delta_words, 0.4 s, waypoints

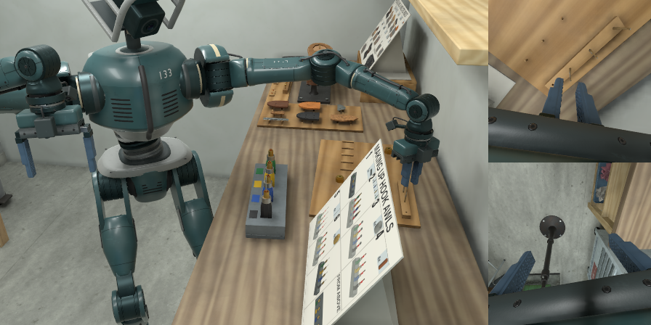R -373 450 803, 5 99 -13, 100 -4 9, 110. L 432 651 1060, 0 100 0, 94 0 35, 20. Base. Camera 1565, -1 48 87, 100 2 0

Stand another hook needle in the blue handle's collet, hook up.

R right 0 L left 1 down 48 B500500500
